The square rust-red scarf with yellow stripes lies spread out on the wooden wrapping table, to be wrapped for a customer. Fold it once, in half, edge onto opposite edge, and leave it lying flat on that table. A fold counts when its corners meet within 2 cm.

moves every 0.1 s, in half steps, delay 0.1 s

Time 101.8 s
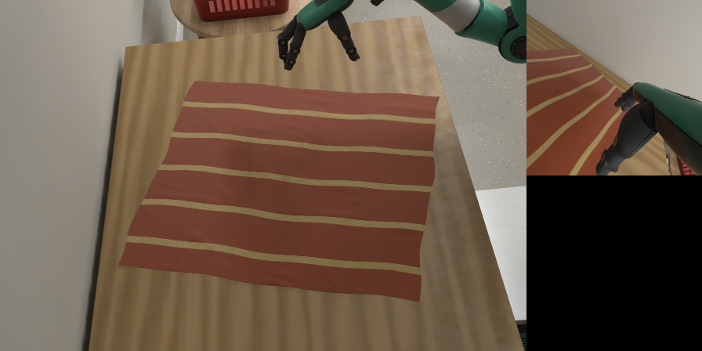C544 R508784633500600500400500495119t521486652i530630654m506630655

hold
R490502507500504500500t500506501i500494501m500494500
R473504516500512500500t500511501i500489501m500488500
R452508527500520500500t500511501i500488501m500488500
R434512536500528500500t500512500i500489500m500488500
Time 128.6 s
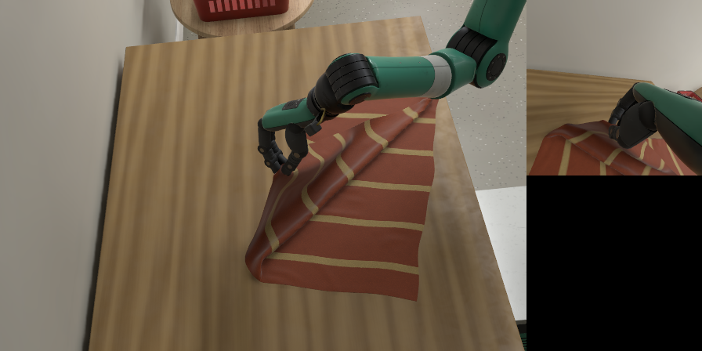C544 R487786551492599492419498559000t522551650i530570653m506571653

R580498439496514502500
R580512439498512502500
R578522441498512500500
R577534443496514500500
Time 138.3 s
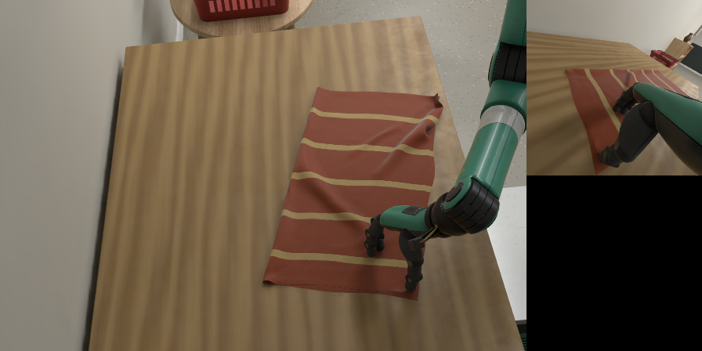C544 R535822516485599491447499585092t521503653i530613655m506619654

R504502498
R504502496t501495500i500505500m500507500
R504502496m499505500
R504502496t500495500i500505500m499506500
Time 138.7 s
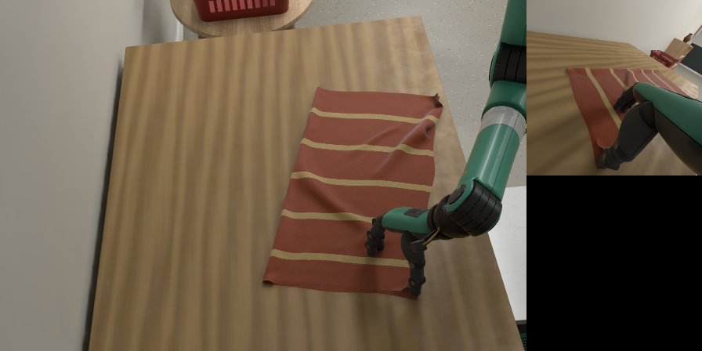C544 R536822515485599492447499585104t521497653i530619655m506624654

R502502496
R502502496t500495500i500505500m499506500
R504502496
R504502498t500496499i500504499m500506500
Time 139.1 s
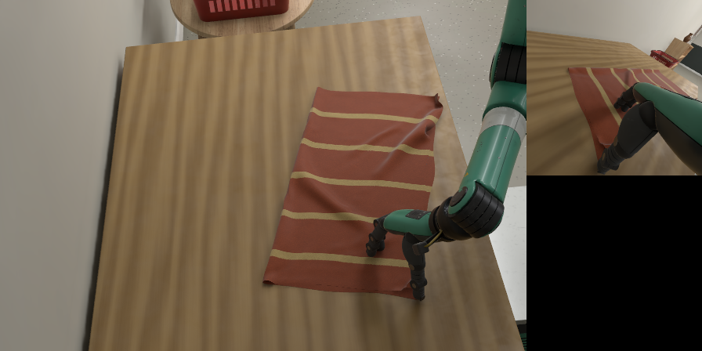C544 R537822514485599491447499585116t521491653i530625655m506629654

R502502498
hold
Rm500501500
R500502502m500499500
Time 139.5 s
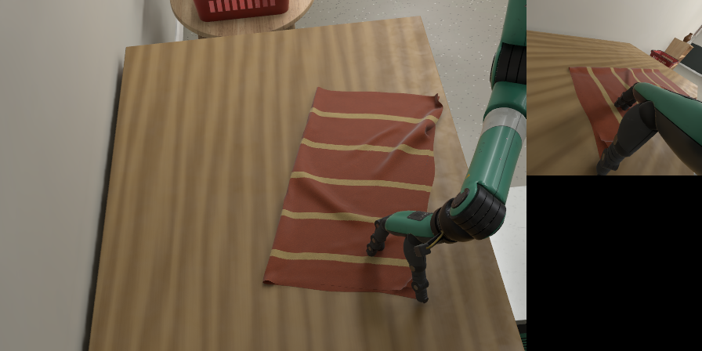C544 R537822513485599491447499585119t521488652i530629654m506634654

hold
Rm500498500
R500498502500498500500i499497501m500497500
R500490502500496500500t501504501i499494502m500495501
R502474508498490500500t501508502i499492502m500495501
R507454518498482500500t500513503i500490502m500493501
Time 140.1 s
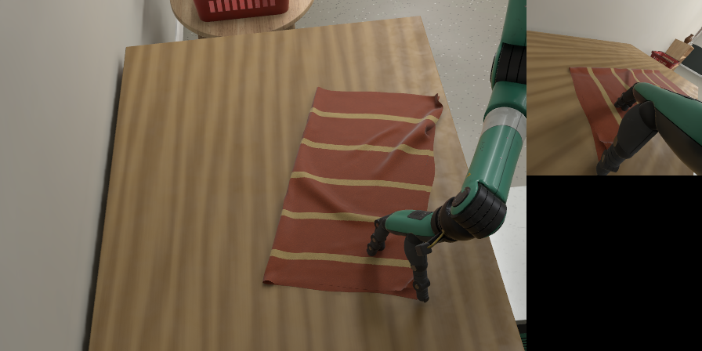C544 R537821514485599491446499584119t521488652i530626655m506631654

R511448521500480500500t500504500i500500499m500497500
R511460521500482500500t500506499i500498498m500493499
R509474515500488500500t500506498i500494498m500489499
R504488508t500509499i500490499m500489499
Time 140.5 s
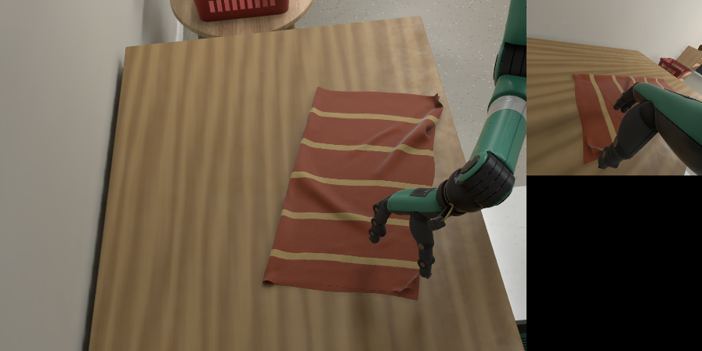C544 R539812518487598488435500576104t522498654i530620655m506624655

Rt500511500i500488500m500488500
Rt500506500i500494500m500488500
Rt500505500i500494500m500495500
Rt500503500m500495500
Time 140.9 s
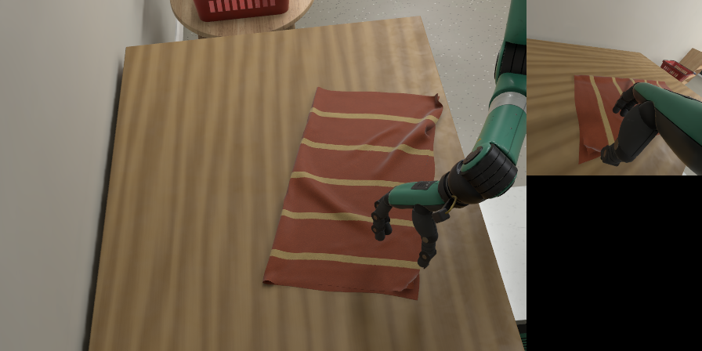C544 R540810519487598488433500574081t522508653i529608654m506611654

Ri500497500m500500501
R498500502t499500500
R492504502500506500500t500505500i500494500m500495500
R486508505502512502500t500510500i500489500m500489500
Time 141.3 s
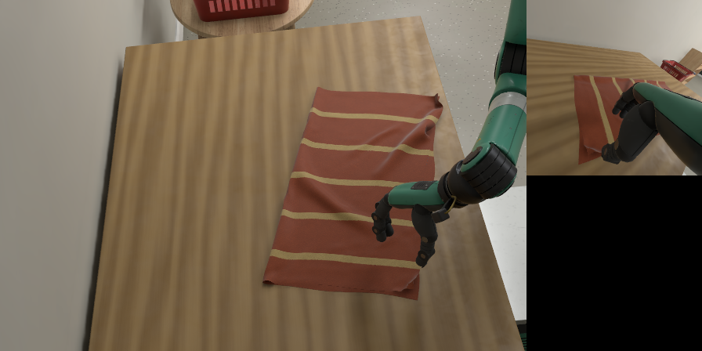C544 R540810519487598488434500575073t521512653i529603654m506606655

R480516505502520502500t500512500i500488500m500488499
R480520507502524502500t500511500i500488500m500488500
R484516507502518502500t500509500i500489500m500488500
R490510503502512500500t500509500i500496500m500490500
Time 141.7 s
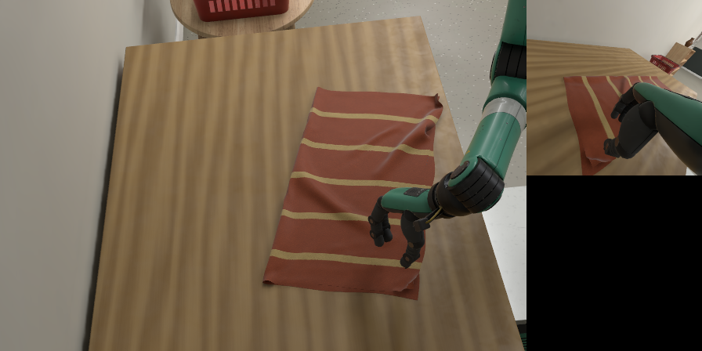C544 R536814520484598492444498583049t522523653i529591654m506593654

Rt500507500i500496500m500495500
R500500500500502500500t500503500m500498500
Rt500499500i501500500
R500500500t500504499i500497499m500497499
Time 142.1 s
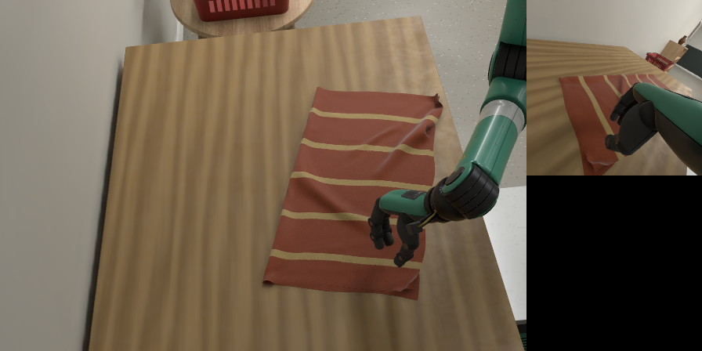C544 R535815521484598493449497586032t522531653i530584654m506584655

R500506500t500501500i501500500m499500500
R500524500t500505500i500497500m500499500
R500538500t500508498i500495499m500498499
R500534500t500499500i500500501m500501500
R500520500m500501500
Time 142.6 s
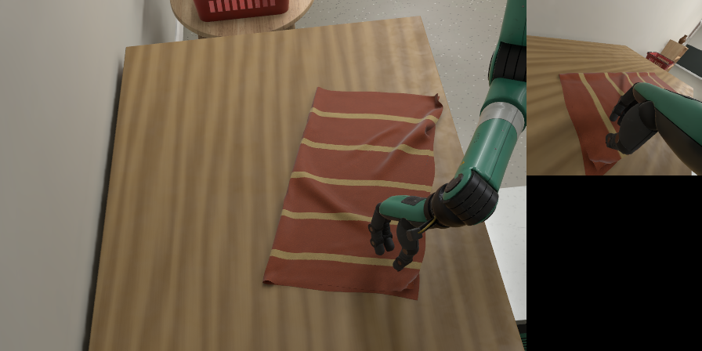C544 R535820521484598494449497586026t522536653i530581654m506582654

R500508500i500503501
Ri500501500m500501501
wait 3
R502502498t500497501i500503500m500505502
R504502496
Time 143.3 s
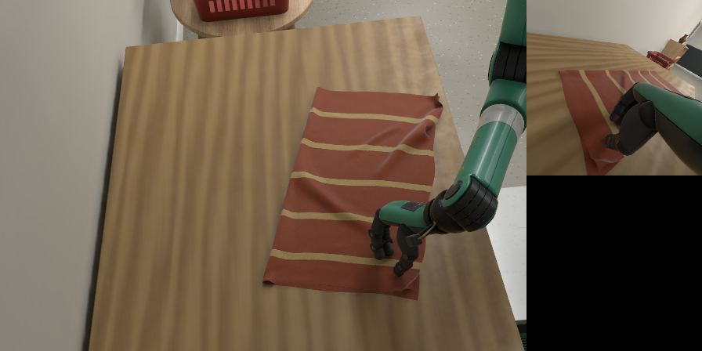C544 R535822521484598494449497586030t522533653i530583655m506582654

R504502494t500498500m500505502
R504504494t500497500i500504500m499508501
R504504494t500499500i500501500m499505501
R504504496t500495500i500505500m500509501
